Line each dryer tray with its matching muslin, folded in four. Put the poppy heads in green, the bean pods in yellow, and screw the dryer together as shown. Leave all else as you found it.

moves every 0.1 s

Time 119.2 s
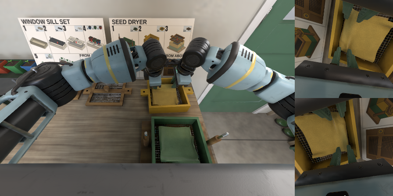C554 R534599343488596526495473596020e604559287 L510599342509596528505527404020e434555299 E500554

R500460500 L496463498e497478503
R500455499500500500520 L489462499499498500500
R503453496 L471473498498492498500
R510457491499502500500e507477499 L454490497496486497500
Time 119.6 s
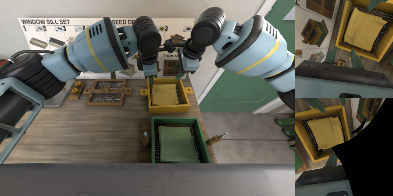C554 R535580342488596526495473596040e603551289 L501587341509596527514525404044e428548299 E500554

R524470482496507501500e518483491 L445499497495484497500
R537484472493511501500e529492482 L444501497495484497500
R543493467492512500500e533497477 L445502496495484498500
R544495465493513500500 L445502495495484498500
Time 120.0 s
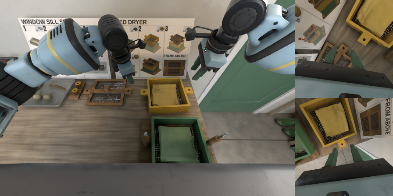C554 R550573330491598520511481598040e614546283 L477587340507597522537518409044e409550294 E500554

R544497465493513500500 L445501495496484498500
R545498465493513499500 L445502494495484498500e461500480
R545498466493512499500 L448501494495484498500
R546499466493513499500 L448500495496484499500
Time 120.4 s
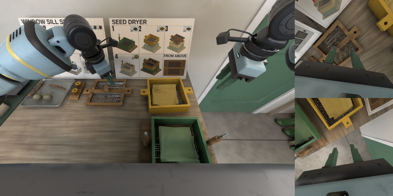C554 R569571316495599512529490595040e629545269 L454587337506598517559510420044e392550286 E500554

R547498465493513498500 L447500495496484499500
R546497465493513498500 L446500496496484499500
R542496467493512498500 L446500497496484499500
R538496469494511498500 L446500498496484499500e476495477
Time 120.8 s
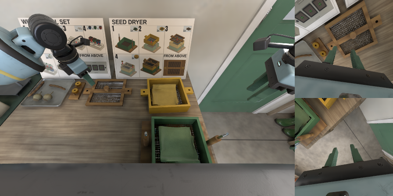C554 R588570301499600503546498589040e639543251 L431587336504599512576505436044e379551275 E500554

R527497479496508499500 L448500497496484500500e479494478
R516499488497505499500 L448499496496484500500e481495478
R507500495 L446499495496484500500e482495478
L445500494496484500500
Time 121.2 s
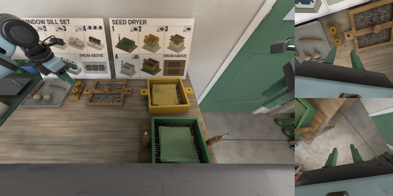C554 R594569296500600500552500586040e643542243 L408587334502600507590501456044e370548265 E500554

L444500494496484500500
L445501495497484500500
L445502496497484501500
L448505497497484501500
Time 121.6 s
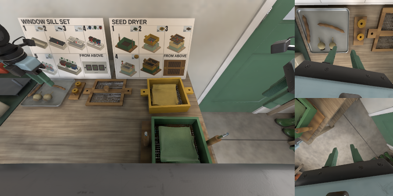C554 R594569296500600500552500586040e643542243 L384588332501600502598500478044e365547257 E500554

L459514497497487501500
R500500500 L471523497498491501500
L485526498499496501500
L495523500e499503497
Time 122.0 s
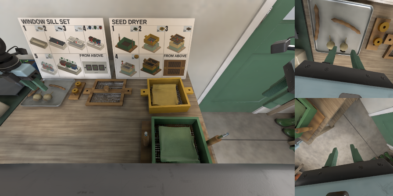C554 R594569296500600500551500586040e643542243 L373597331500600500599500490044e364549255 E500554

L500513500
L500504500
hold
hold
hold
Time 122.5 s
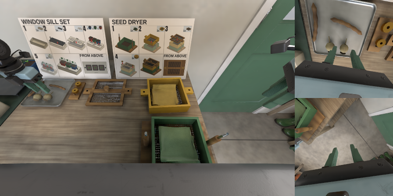C554 R594569296500600500551500586040e643542243 L373599331500600500599500489044e364549254 E500554

L502509497500497500500
L503518494500495500500
L501520495
L499517497
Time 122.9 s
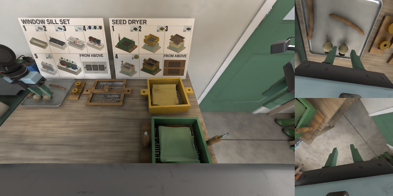C554 R594569296500600500551500586040e643542243 L374605329500600500600500494044e363551253 E500554

L500516499
L500514499
L500508500
hold
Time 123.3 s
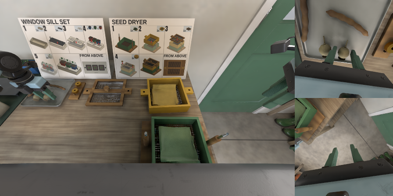C554 R594569296500600500551500586040e643542243 L374611328500600500600500494044e363553252 E500554

L500500500
L500500500500500500497
hold
L500500500500500500497
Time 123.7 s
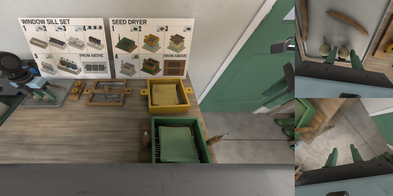C554 R594569296500600500551500586040e643542243 L374611329500600500600500494041e363553252 E500554

hold
L500500500500500500497
hold
L500500500500500500497
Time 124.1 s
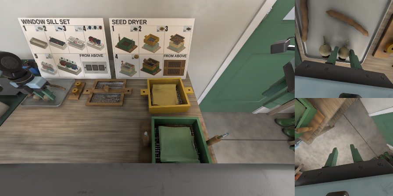C554 R594569296500600500551500586040e643542243 L374611328500600500600500494035e363553252 E500554

hold
L500500500500500500497
hold
L500498500
L500490500
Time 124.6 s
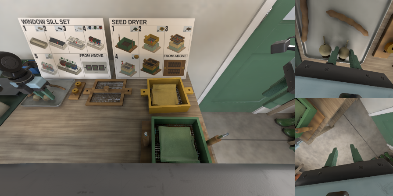C554 R594569296500600500551500586040e643542243 L374610328500600500600500494032e363553252 E500554

L499481500
L499479500
L500483501
L500491501
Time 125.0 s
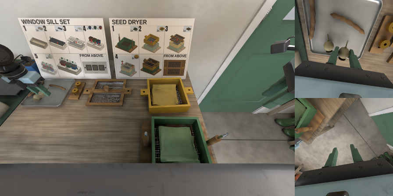C554 R594569296500600500551500586040e643542243 L374603329500600500600500494032e363551252 E500554

L500497500
hold
hold
hold
L514500490500502499500
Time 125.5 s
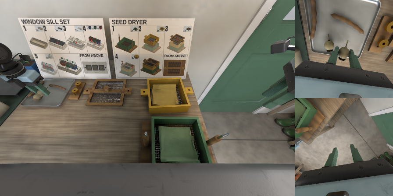C554 R594569296500600500551500586040e643542243 L374602329500600500600500494032e363551253 E500554

L529499479500504499500
L539498471500506499500
L544498467500506498500
L548500467500507497500e495495488
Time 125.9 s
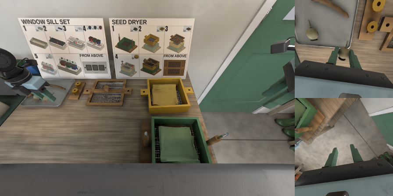C554 R594569296500600500551500586040e643542243 L389601318501600500599499486032e360550246 E500554

L550500469500507497500e497496493
L552499473500507497500e501500502
L553499477500507498500e505504511
L556500483500507498500e508507519
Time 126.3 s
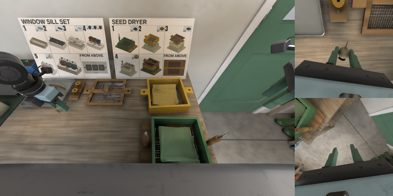C554 R594569296500600500552500586040e643542243 L411601306504600501597496476032e360549246 E500554

L557500487500507497500
L557500489500508497500
L556500491500507498500
L557500491500507498500
